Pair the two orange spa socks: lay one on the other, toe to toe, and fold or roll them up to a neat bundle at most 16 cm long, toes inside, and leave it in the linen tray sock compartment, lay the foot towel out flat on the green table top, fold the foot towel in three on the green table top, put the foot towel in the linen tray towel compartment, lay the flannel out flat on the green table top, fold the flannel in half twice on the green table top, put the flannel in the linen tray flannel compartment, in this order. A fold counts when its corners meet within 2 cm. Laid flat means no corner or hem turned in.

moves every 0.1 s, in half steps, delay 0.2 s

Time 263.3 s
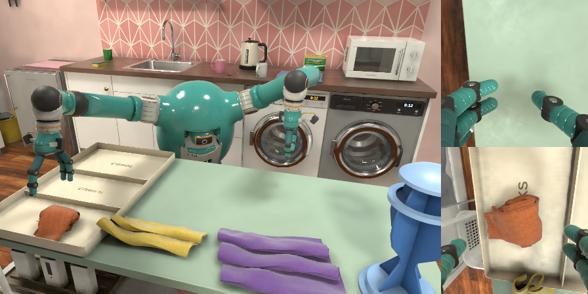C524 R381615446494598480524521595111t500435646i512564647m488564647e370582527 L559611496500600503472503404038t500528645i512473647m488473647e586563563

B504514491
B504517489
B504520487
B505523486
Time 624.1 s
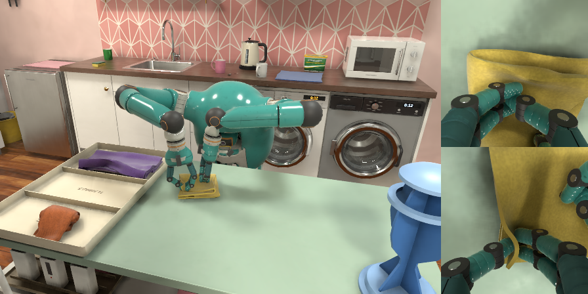C524 R470641485512599502599488512000t500492643i512507644m488510646e414579541 L487643500483599500511502401000t500497642i512501643m488499645e572580497

hold
R500502500m500482491
R500504500
R496502500t500513493i500490496m500488494
R489500499t500501499i500501500m500498498
R485500499t500486502i500514502m500512501
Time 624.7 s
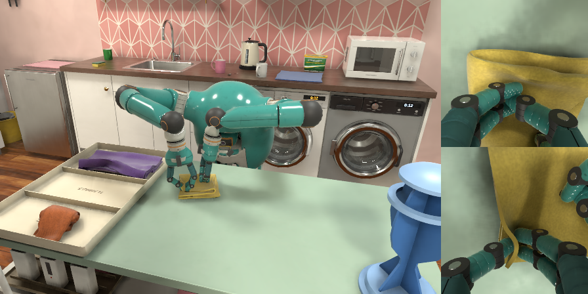C524 R470641485512599502599488512000t500492643i512507644m488510646e415579541 L487643500483599500511502401000t500497642i512501643m488499645e572580497

R484500497t500490503i500508502m500507501
R486496497t500484502i500515501m500514501 L500498500
R492490498t500494501i500505501m500505501 L500490500m500516491
R495482497t500492500i500509500m500508500 L500480500t500490494i500506497m500510495
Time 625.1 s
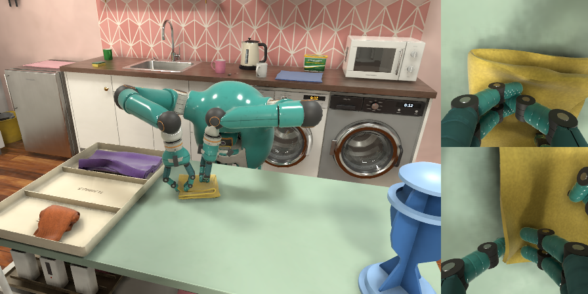C524 R467641485512599502599488512016t500483645i512516646m488516646e413580541 L487643500483599500511502401000t500497642i512501643m488499645e572580497

R496476498i500505500 L499472502t500502500i500498501m500501499
R497468501 L499466502t500518503i500483503m500485501
R499466502 L499464502t500511503i500491503m500493501
R500478504500496500500 L500474500t500518504i500485503m500487502
